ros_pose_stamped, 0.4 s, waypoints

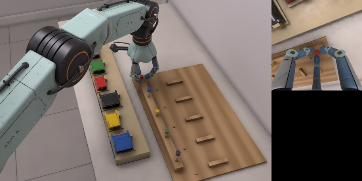R 475 485 52, 0 -1 -100, 72 69 0, 22, tips 0 -20 146, 16 9 146, -16 10 146. Base. Camera 281 -265 794, 16 67 -73, 97 -23 0
pose: {position: {x: 0.4746, y: 0.4852, z: 0.0519}, orientation: {x: 0.394, y: 0.919, z: -0.003, w: 0.001}}
gripper: {position: 0.0221}
thumb: {thumb_x: 0.0000, thumb_y: -0.0196, thumb_z: 0.1462}
index: {index_x: 0.0162, index_y: 0.0091, index_z: 0.1457}
middle: {middle_x: -0.0165, middle_y: 0.0095, middle_z: 0.1460}
base: {forward: 0.0000, left: 0.0000, turn_left: 0.000}

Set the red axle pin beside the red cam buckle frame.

pose: {position: {x: 0.4746, y: 0.4852, z: 0.0489}, orientation: {x: 0.394, y: 0.919, z: 0.002, w: -0.004}}
gripper: {position: 0.0219}
thumb: {thumb_x: 0.0000, thumb_y: -0.0179, thumb_z: 0.1465}
index: {index_x: 0.0153, index_y: 0.0090, index_z: 0.1467}
middle: {middle_x: -0.0151, middle_y: 0.0091, middle_z: 0.1464}
base: {forward: 0.0000, left: 0.0001, turn_left: 0.000}
